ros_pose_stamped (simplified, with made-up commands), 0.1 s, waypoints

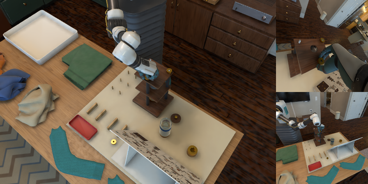R 594 -302 289, 0 0 -100, 44 90 0, 24, tips 16 26 125, 24 64 125, 6 64 126, -10 40 66, -21 39 60. Base. Camera 1193 -683 1199, -50 27 -83, 51 86 -3
pose: {position: {x: 0.5941, y: -0.3024, z: 0.2885}, orientation: {x: -0.225, y: -0.974, z: -0.001, w: 0.000}}
gripper: {position: 0.0235}
thumb: {thumb_x: 0.0158, thumb_y: 0.0256, thumb_z: 0.1250}
index: {index_x: 0.0240, index_y: 0.0642, index_z: 0.1255}
middle: {middle_x: 0.0065, middle_y: 0.0641, middle_z: 0.1259}
ring: {ring_x: -0.0096, ring_y: 0.0404, ring_z: 0.0659}
little: {little_x: -0.0215, little_y: 0.0394, little_z: 0.0595}
base: {forward: 0.0000, left: 0.0000, turn_left: 0.000}

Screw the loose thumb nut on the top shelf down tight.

pose: {position: {x: 0.5941, y: -0.3031, z: 0.2882}, orientation: {x: -0.399, y: -0.917, z: 0.002, w: 0.002}}
gripper: {position: 0.0060}
thumb: {thumb_x: 0.0168, thumb_y: 0.0446, thumb_z: 0.1199}
index: {index_x: 0.0230, index_y: 0.0592, index_z: 0.1235}
middle: {middle_x: 0.0055, middle_y: 0.0581, middle_z: 0.1229}
ring: {ring_x: -0.0096, ring_y: 0.0404, ring_z: 0.0639}
little: {little_x: -0.0215, little_y: 0.0394, little_z: 0.0575}
base: {forward: -0.0009, left: -0.0004, turn_left: -0.001}
